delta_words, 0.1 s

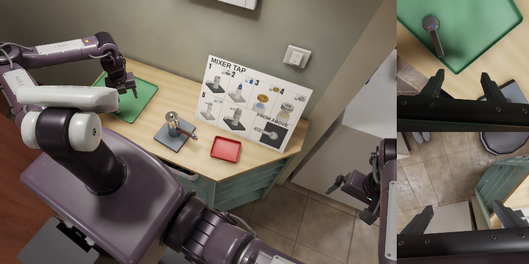R 397 726 180, 0 100 0, -84 0 55, 110. L -326 917 680, 0 100 0, 97 0 26, 66. Base. Camera 1052, -2 88 48, 100 2 0

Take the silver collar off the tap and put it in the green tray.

R right 0 tipaway 0 L right 43 up 16 near 24 cw 9 B500500500
